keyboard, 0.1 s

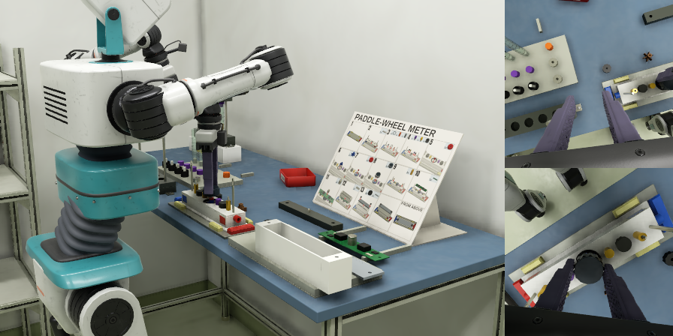R -118 461 1639, 0 100 0, 15 0 99, 47. L -221 300 1832, 30 94 13, 40 0 -92, 44. Base. Camera 550, 0 24 97, 100 1 0

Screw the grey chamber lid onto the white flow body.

R> f1 x7
